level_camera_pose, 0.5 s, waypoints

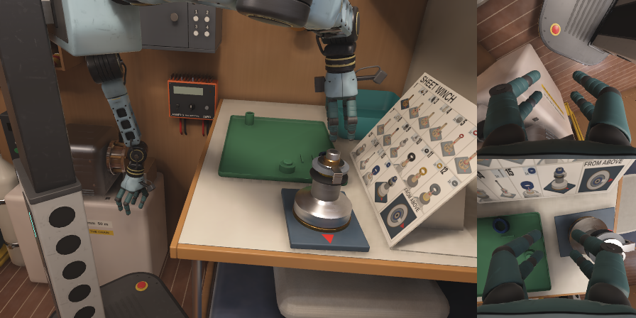R 244 300 724, 18 98 -4, -15 -1 -99, 43, tips 19 -30 131, 19 30 131, -19 30 131, -19 -30 131. L -359 784 1062, -17 98 -11, -47 -18 -87, 46, tips 19 31 131, 19 -31 131, -19 -31 131, -19 31 131. Base. Camera 1358, 2 47 88, 100 -5 0
R561575431518598496485499401043t500500500i500500500m500500500r500500500 L410696515483598489453482413046t500500500i500500500m500500500r500500500 B500500500

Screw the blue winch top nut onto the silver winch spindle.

R571606476500600500491500400044t500499500i500501500m500501500 L410696515483598489453483413047i500500501m500500501r500500501
